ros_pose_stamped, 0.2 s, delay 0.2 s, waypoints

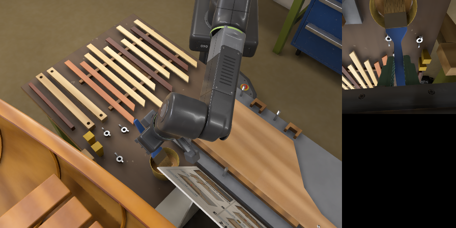R 681 -191 137, -22 -35 -91, 85 -53 0, 15. Base. Camera 1040 -97 846, -52 -6 -85, -14 99 2
pose: {position: {x: 0.6810, y: -0.1907, z: 0.1371}, orientation: {x: 0.854, y: 0.474, z: -0.185, w: 0.104}}
gripper: {position: 0.0147}
base: {forward: 0.0000, left: 0.0000, turn_left: 0.000}

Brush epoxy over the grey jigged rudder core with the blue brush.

pose: {position: {x: 0.6808, y: -0.1901, z: 0.1282}, orientation: {x: 0.851, y: 0.480, z: -0.186, w: 0.102}}
gripper: {position: 0.0000}
base: {forward: -0.0002, left: 0.0001, turn_left: 0.000}
